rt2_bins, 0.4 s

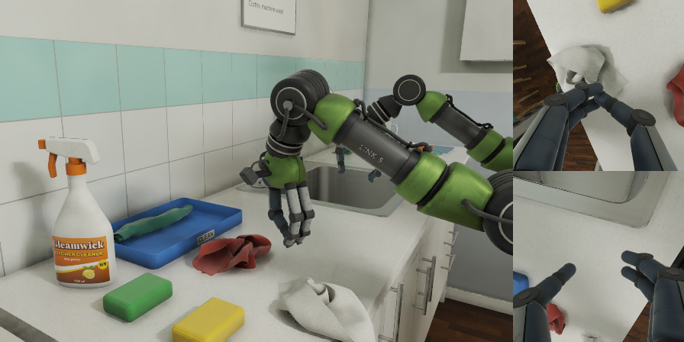R 624 -110 131, 18 0 -98, -92 -34 -17, 60, tips 0 -39 146, 12 38 147, -12 38 147. L 583 322 110, -23 10 -97, 89 -37 -25, 0, tips 0 3 144, 12 -3 146, -12 -3 146. Base. Camera 281 896 381, 53 -81 -24, -84 -55 1

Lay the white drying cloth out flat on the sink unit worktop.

0 128 128 128 128 128 128 134 128 128 128 128 128 128 128 128 128 129 127 120 124 123 123 255 128 135 131 128 122 130 128 122 131 128 128 128
